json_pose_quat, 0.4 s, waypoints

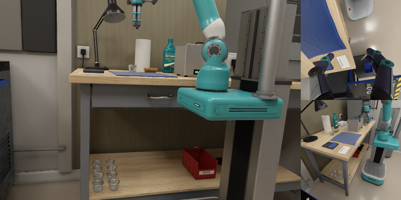R 348 -202 1137, -4 -1 -100, 21 98 -1, 74, tips 0 -46 122, 10 42 123, -10 42 123. Camera 546 859 976, -25 -95 -16, -97 25 5
{"arm": {"position": [0.348, -0.202, 1.137], "rotation": [0.018, -0.107, -0.994, 0.005], "gripper": 0.074, "thumb": [0.000, -0.046, 0.122], "index": [0.010, 0.042, 0.123], "middle": [-0.010, 0.042, 0.123]}}

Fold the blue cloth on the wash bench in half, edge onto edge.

{"arm": {"position": [0.380, -0.250, 1.062], "rotation": [0.014, -0.226, -0.974, 0.007], "gripper": 0.050, "thumb": [0.000, -0.035, 0.122], "index": [0.010, 0.030, 0.123], "middle": [-0.010, 0.030, 0.123]}}
